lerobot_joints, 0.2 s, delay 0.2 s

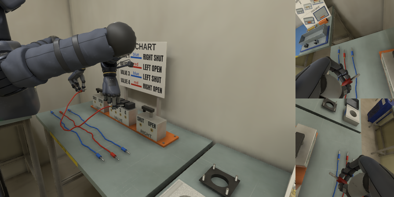R joints 110 30 -109 113 -75 94 3, 430 -125 180, 7 30 -95, -25 -92 -31, 8, tips 14 34 124, 24 57 125, 5 57 125, -10 43 56, -22 42 51. L joints 112 50 -111 128 -73 101 21, 366 232 181, 15 -19 -97, 58 -78 24, 8, tips 15 -34 124, 23 -58 125, 6 -58 125, -10 -43 56, -22 -42 51. Torso joints 694. Base. Camera 126 -841 465, 54 78 -31, 82 -57 1
{"right_j1.pos": 110.3, "right_j2.pos": 30.5, "right_j3.pos": -109.0, "right_j4.pos": 113.5, "right_j5.pos": -75.5, "right_j6.pos": 94.5, "right_j7.pos": 3.1, "right_grip.pos": 8, "right_thumb_x.pos": 14.3, "right_thumb_y.pos": 34.0, "right_thumb_z.pos": 124.4, "right_index_x.pos": 23.5, "right_index_y.pos": 57.2, "right_index_z.pos": 125.5, "right_middle_x.pos": 5.0, "right_middle_y.pos": 56.9, "right_middle_z.pos": 125.1, "right_ring_x.pos": -10.4, "right_ring_y.pos": 43.2, "right_ring_z.pos": 55.8, "right_little_x.pos": -22.0, "right_little_y.pos": 41.6, "right_little_z.pos": 50.5, "left_j1.pos": 111.8, "left_j2.pos": 49.9, "left_j3.pos": -110.7, "left_j4.pos": 127.5, "left_j5.pos": -73.4, "left_j6.pos": 100.6, "left_j7.pos": 21.1, "left_grip.pos": 9, "left_thumb_x.pos": 15.1, "left_thumb_y.pos": -34.2, "left_thumb_z.pos": 123.7, "left_index_x.pos": 23.3, "left_index_y.pos": -57.8, "left_index_z.pos": 125.2, "left_middle_x.pos": 5.8, "left_middle_y.pos": -57.6, "left_middle_z.pos": 124.9, "left_ring_x.pos": -10.1, "left_ring_y.pos": -43.0, "left_ring_z.pos": 56.0, "left_little_x.pos": -22.0, "left_little_y.pos": -42.0, "left_little_z.pos": 50.6, "t1.pos": 694.5, "forward.pos": 0.0, "left.pos": 0.0, "turn_left.pos": 0.0}

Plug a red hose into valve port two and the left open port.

{"right_j1.pos": 105.0, "right_j2.pos": 19.2, "right_j3.pos": -106.2, "right_j4.pos": 109.6, "right_j5.pos": -80.3, "right_j6.pos": 89.5, "right_j7.pos": -3.6, "right_grip.pos": 0, "right_thumb_x.pos": 16.5, "right_thumb_y.pos": 54.5, "right_thumb_z.pos": 117.2, "right_index_x.pos": 21.8, "right_index_y.pos": 47.7, "right_index_z.pos": 122.1, "right_middle_x.pos": 4.9, "right_middle_y.pos": 45.5, "right_middle_z.pos": 119.3, "right_ring_x.pos": -10.8, "right_ring_y.pos": 42.7, "right_ring_z.pos": 55.5, "right_little_x.pos": -21.6, "right_little_y.pos": 41.6, "right_little_z.pos": 50.4, "left_j1.pos": 109.1, "left_j2.pos": 49.9, "left_j3.pos": -112.1, "left_j4.pos": 128.7, "left_j5.pos": -83.0, "left_j6.pos": 96.0, "left_j7.pos": 7.2, "left_grip.pos": 0, "left_thumb_x.pos": 17.2, "left_thumb_y.pos": -53.7, "left_thumb_z.pos": 116.2, "left_index_x.pos": 21.5, "left_index_y.pos": -47.1, "left_index_z.pos": 121.1, "left_middle_x.pos": 5.3, "left_middle_y.pos": -47.9, "left_middle_z.pos": 120.1, "left_ring_x.pos": -10.2, "left_ring_y.pos": -43.2, "left_ring_z.pos": 56.0, "left_little_x.pos": -21.6, "left_little_y.pos": -42.0, "left_little_z.pos": 50.5, "t1.pos": 693.6, "forward.pos": 0.0, "left.pos": 0.0, "turn_left.pos": 0.0}
